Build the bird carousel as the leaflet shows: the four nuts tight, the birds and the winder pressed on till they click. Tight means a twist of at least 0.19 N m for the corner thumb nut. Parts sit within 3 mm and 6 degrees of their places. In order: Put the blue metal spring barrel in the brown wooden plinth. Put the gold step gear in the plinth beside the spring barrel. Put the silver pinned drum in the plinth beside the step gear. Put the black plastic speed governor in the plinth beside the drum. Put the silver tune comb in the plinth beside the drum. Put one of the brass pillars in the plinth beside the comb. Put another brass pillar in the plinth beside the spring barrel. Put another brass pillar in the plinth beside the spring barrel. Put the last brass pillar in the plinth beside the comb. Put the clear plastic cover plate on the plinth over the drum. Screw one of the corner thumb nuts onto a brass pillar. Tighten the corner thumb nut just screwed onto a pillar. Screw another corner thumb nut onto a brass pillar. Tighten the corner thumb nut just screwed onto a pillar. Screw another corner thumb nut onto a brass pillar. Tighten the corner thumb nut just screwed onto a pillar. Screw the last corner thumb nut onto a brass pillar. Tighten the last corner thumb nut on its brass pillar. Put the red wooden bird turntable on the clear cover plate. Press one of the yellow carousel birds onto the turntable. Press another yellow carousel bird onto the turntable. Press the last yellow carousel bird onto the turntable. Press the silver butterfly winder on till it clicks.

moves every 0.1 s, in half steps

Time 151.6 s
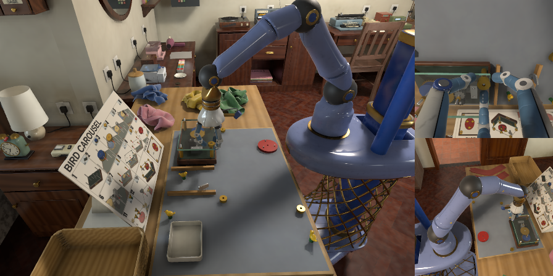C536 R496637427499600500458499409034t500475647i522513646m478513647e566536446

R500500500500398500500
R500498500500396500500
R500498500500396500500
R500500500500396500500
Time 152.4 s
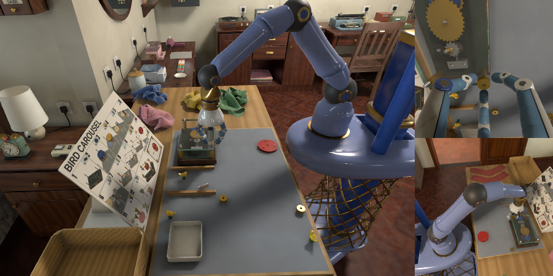C536 R496637427500600500584500446030t500478647i521512646m480511647e563538456

R502500500t500505500i496498500m505498500
Rt500505500i496498500m505498500
Rt500500499i496498500m505498500
Rt500499499i496497500m501499499
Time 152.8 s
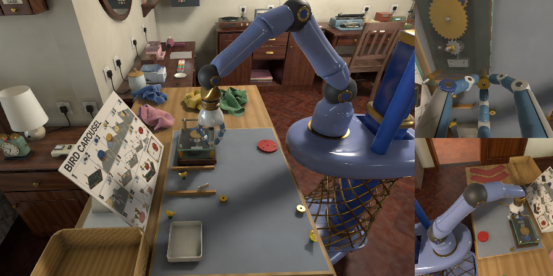C536 R496637427500600500586500448022t500481647i516510647m484509647e563537456

R500500500500508500500i498499500m500500499
R500500500500546500500t500507498i496498498m506497497
R500500500500586500500t500511496i492496495m511494495e508496472
R500500500500602500500t500509497i492496496m510493496
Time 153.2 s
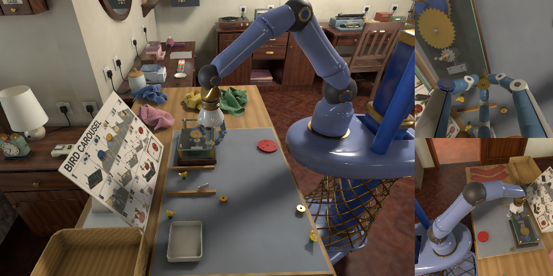C536 R496637427500600500564500423020t500481646i516508646m485509646e564537453

R502500500500606500500t500509496i491496495m510493495
R502500500500606500500t500510496i489495495m511492495
R502500500500608500500t500511495i488495494m512491493
R502500500500608500500t500512495i487494493m514491492
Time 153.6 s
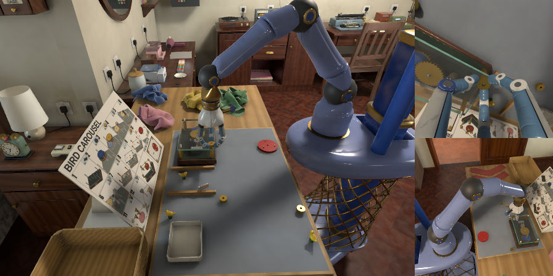C536 R496637427499600500489500401019t500482646i515508646m485509647e566536448

R502500500500606498500
R502498500500608498500m514491492
R502498500500606500500
R502498500500606500500
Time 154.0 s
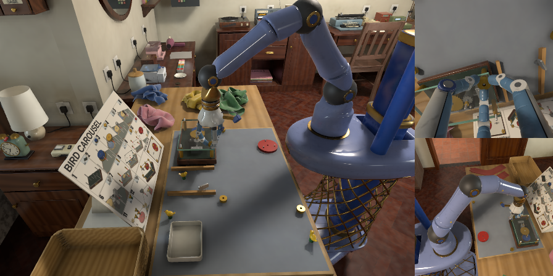C536 R496637427500600500420500440019t500482646i515509646m485509647e567536443

R502498500500606500500
R500498500500606500500
R500498500500606500500
R500498500500608500500
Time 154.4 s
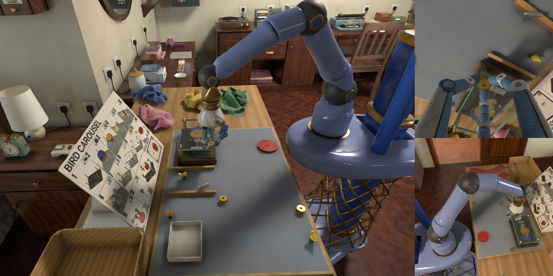C536 R496637427500600500401500516019t500483646i515509646m485509647e568537438

R502500498500606500500
R502500500500606500500
R500500500500608500500
R500500500500608500500
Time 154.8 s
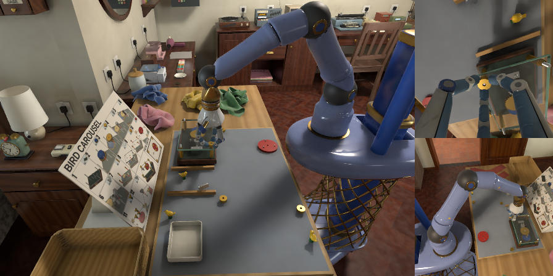C536 R496637427500600500443500582018t500483646i515509646m486509646e569538433

R500498500500608500500e507506468
R500498500500608500500
R500498500500606500500
R500498500500608500500
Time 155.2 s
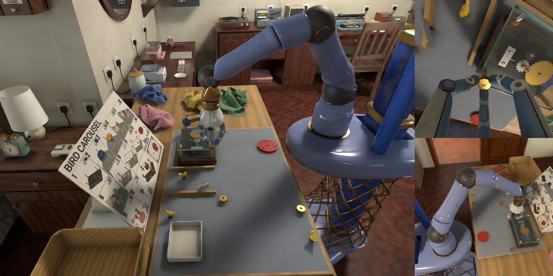C536 R496637427501600499520500598018t500483646i515509646m486509646e570539427

R502498500500608500500
R502498502502606500500
R500498502502606500500
R500498500500606500500
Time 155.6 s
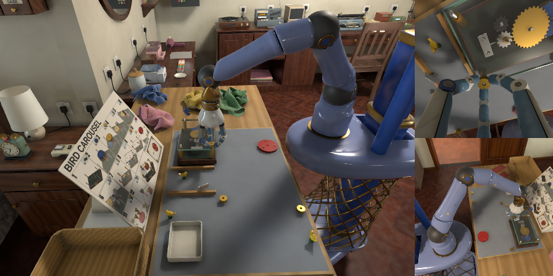C536 R496637427500600500585500553018t500483646i516509646m486508646e571542421

R500498500500600500500
R500498500502564500500
hold
Rt500509496i488494494m511493494
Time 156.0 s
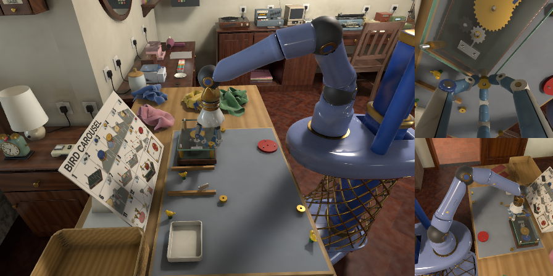C536 R496637427500600500600500507018t500483646i515509646m486508646e571544417

Rt500507497i490495495m509494495
hold
hold
R502498502t500508497
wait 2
R502498502500498500500t500507497i492496496m508496496
R502496502500496500500t500502499i497499499m503499499
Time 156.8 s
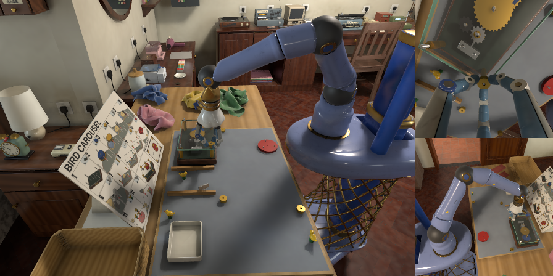C536 R496637427500600500600500508019t500482647i515509646m485508646e571543417

R502498500500490500500t500499500i501500500m499500500
R502498500500480500500t500499500i501501500m499501500
R500498500500448500500t500498500i502501500m499501500
R500500502500414500500t500498500i502501500m498502500
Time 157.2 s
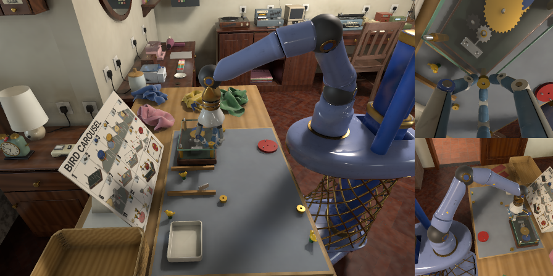C536 R497637427500600500596500529023t500480647i517510646m483509647e571542419

R500500502500398500500t500495500i505503500m495503500
R500500500500394500500m495503500
R500500500500396500500i503502500e498492523
R500498500500394500500
